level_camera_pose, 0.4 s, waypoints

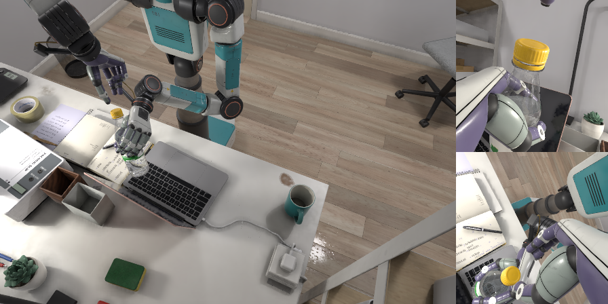R -305 576 569, 16 89 -42, 10 41 91, 48, tips 15 16 122, 24 79 123, 7 79 123, -9 31 78, -18 32 70. L -307 706 485, -54 48 -69, -51 47 73, 29, tips 15 -28 120, 20 -73 123, 4 -70 122, -13 -77 120, -27 -79 107. Camera 898, 2 83 55, 100 -2 0
R424644392516589458510541591048t500500500i500500500m500500500r500500500l500500500 L423677371446548431449547573029t500500500i500500500m500500500r500500500l500500500

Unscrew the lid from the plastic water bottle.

R424646391516589458509541591042t500505499i500498500m499498499l500500501 L423676371446548431449546572014t502469487i500512499m500503499r501507499l501501500
